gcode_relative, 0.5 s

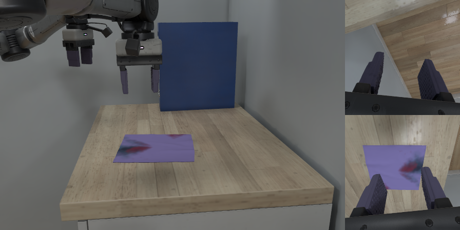R 593 17 289, 0 0 -100, -100 -3 0, 54. L 425 416 300, 0 0 -100, -53 -85 0, 54. Base. Camera 552 -706 434, 15 95 -28, 99 -16 -1

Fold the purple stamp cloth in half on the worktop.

T1 G91 G1 X-18.2 Y9.8 Z-22.3 A-0.1 B0.0 C-57.0 S39.0
T2 G91 G1 X41.3 Y-56.9 Z-25.4 A-0.3 B-0.2 C-20.2 S38.7
